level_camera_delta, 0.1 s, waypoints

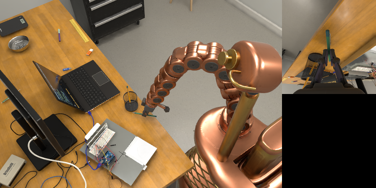R -53 1300 823, -32 94 8, -22 0 -97, 7. Camera 1356, -5 80 59, 100 6 0

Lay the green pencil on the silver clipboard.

R500473500499500499493
